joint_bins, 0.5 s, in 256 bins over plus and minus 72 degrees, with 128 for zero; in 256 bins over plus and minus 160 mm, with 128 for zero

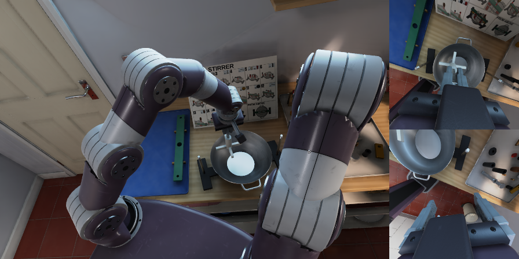R joints 5 34 3 110 0 33 -61, 450 -221 272, 0 0 -100, 84 -55 0, 93. L joints -28 42 1 104 -29 29 84, 480 22 254, 22 14 -96, 52 -85 0, 13. Torso joints 904. Base. Camera 29 -152 937, 49 34 -80, 35 -92 -18

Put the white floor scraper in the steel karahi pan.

128 128 128 128 128 128 128 253 119 140 130 117 126 128 139 1 128 128 128 128
